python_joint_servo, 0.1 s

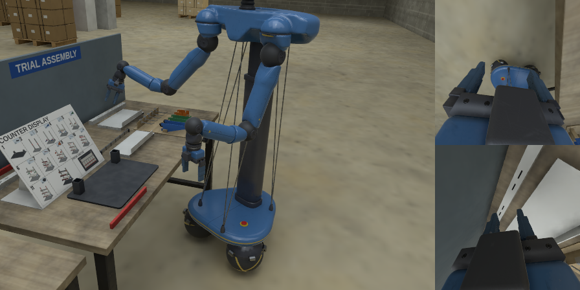R joints 65 34 78 15 -92 52, 390 -745 848, 37 -18 -91, -83 37 -41, 41. L joints -6 13 100 0 -113 6, 504 169 775, 0 0 -100, 0 -100 0, 94. Torso joints 587. Base. Camera 1378 1167 1537, -65 -63 -42, -71 70 4
right.servo_j([1.136, 0.588, 1.359, 0.264, -1.613, 0.915])
right.gripper.move(0.041)
left.servo_j([-0.110, 0.234, 1.741, 0.000, -1.975, 0.110])
left.gripper.move(0.094)
torso.move(0.587)
base.move(0.000, 0.000, 0.000)

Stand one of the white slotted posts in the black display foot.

right.servo_j([1.130, 0.617, 1.297, 0.259, -1.611, 1.070])
base.move(0.000, 0.000, 0.001)
